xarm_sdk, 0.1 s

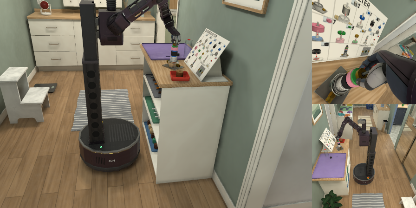R 489 -94 1037, 0 0 -100, 57 -82 0, 22, tips 12 22 104, 20 56 105, 5 58 105, -8 36 47, -18 35 43. Base. Camera -34 -1785 1463, 21 86 -46, 98 -21 5
arm.set_servo_cartesian([488.7, -93.9, 1036.6, 179.9, 0.1, 34.9])
arm.set_gripper_position(236)
arm.move_thumb(11.9, 22.3, 104.0)
arm.move_index(19.9, 56.3, 104.9)
arm.move_middle(4.5, 58.2, 105.0)
arm.move_ring(-8.3, 36.2, 47.2)
arm.move_little(-18.3, 34.8, 42.8)
base.move(0.0, 0.0, 0.0)

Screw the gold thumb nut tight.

arm.set_servo_cartesian([488.7, -94.3, 1035.9, 180.0, 0.1, 25.9])
arm.set_gripper_position(96)
arm.move_thumb(11.9, 21.3, 104.0)
arm.move_index(19.9, 57.3, 104.9)
arm.move_middle(4.5, 59.2, 105.0)
arm.move_ring(-8.4, 35.6, 46.7)
arm.move_little(-17.7, 34.0, 43.5)
base.move(-0.1, 0.1, 0.0)
